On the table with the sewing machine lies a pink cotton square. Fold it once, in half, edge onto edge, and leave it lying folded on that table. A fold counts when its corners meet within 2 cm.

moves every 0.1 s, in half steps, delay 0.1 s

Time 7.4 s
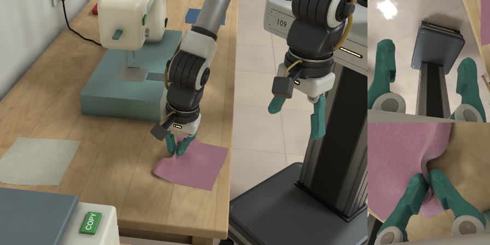C536 R498646427490599503404490528002e536542475 L546598388500600500439500579072e598507433

hold
hold
R514484502503502516500
R527470500509504530500
R535468496511504537500
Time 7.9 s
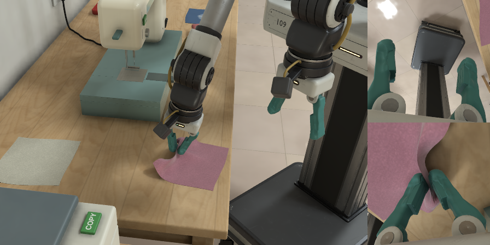C536 R500644427484599505406483528002e538541474 L546598388500600500439500579072e598507433

R531478493513502538500
R527492494513500540500
R527500494513500540500
R527504494511500539500
R525508493511500539500
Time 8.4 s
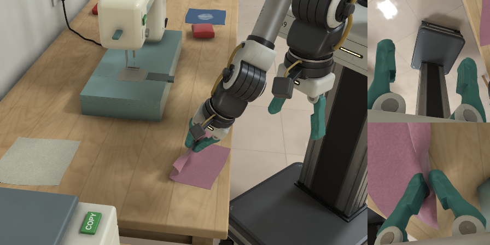C536 R507641425453587515417451526002e559540466 L546598388500600500439500579072e598507433

R521510494511500539500
R518510495511500537518
R511506499507500525500
R506504502502500507528
R506502502495500488500
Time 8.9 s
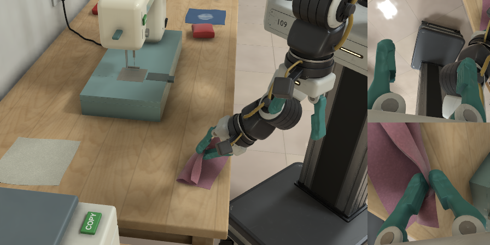C536 R511643424432570521433429521004e575551461 L546598388500600500439500579072e598507433

R506502500492500472500
R506504500488500465500
R508504500487500462500
R509506499487500462500
R509508499489500461500
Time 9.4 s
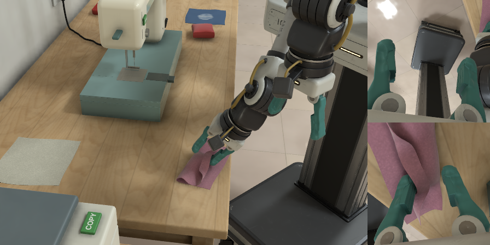C536 R513645423452586515418449526030e567544463 L546598388500600500439500579072e598507433

R509512499489500461500
R509512499487500462500
R508512500487500462500
R508510500487500460500
R509506499487500460500
